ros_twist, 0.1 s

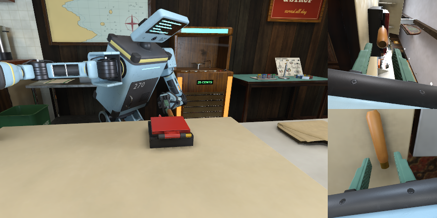R -52 -764 58, 0 0 -100, -57 -82 0, 42. L 350 -79 47, 67 -74 0, -14 -13 98, 38. Base. Camera 901 -883 373, -55 77 -32, 81 59 0

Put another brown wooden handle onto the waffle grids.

right_twist: {linear: {x: 0.010, y: -0.007, z: -0.099}, angular: {x: 0.00, y: 0.00, z: -0.04}}
right_gripper: {position: 0.039}
left_twist: {linear: {x: 0.000, y: 0.000, z: 0.000}, angular: {x: 0.00, y: 0.00, z: 0.00}}
left_gripper: {position: 0.038}
cmd_vel: {linear: {x: 0.000, y: 0.000}, angular: {z: 0.00}}
